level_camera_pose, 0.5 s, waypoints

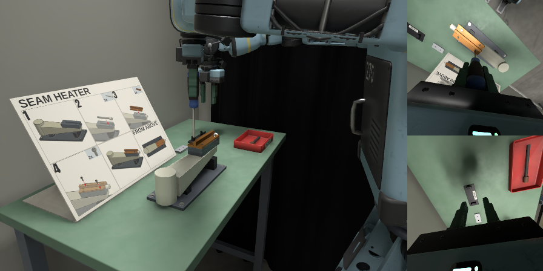R 22 229 1084, 0 100 0, 88 0 -47, 36. L -26 133 748, -1 100 1, -5 1 -100, 29. Base. Camera 1239, 0 33 94, 100 -1 0
R505557521500600500588500453036 L493533437499600501495501400029 B500500500

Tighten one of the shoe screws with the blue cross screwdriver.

L493532437499600500447500415000
